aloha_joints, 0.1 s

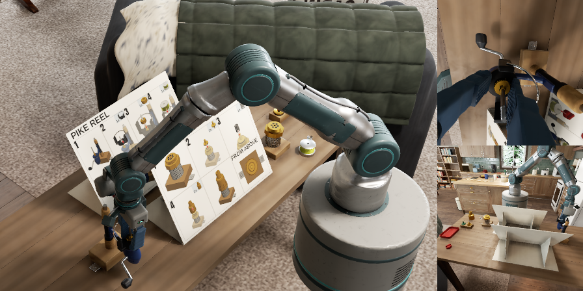R joints -57 46 90 -9 41 161, 390 508 145, 11 -2 -99, 99 -13 11, 31. Torso joints 263. Base. Camera -522 1134 1410, 52 -55 -66, -70 -71 3
[-0.996, 0.810, 1.579, -0.161, 0.708, 2.818, 0.35, 0.263, 0.000, 0.000, 0.000]

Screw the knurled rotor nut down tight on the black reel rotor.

[-0.988, 0.803, 1.592, -0.122, 0.664, 2.373, 0.35, 0.263, 0.000, 0.000, 0.000]
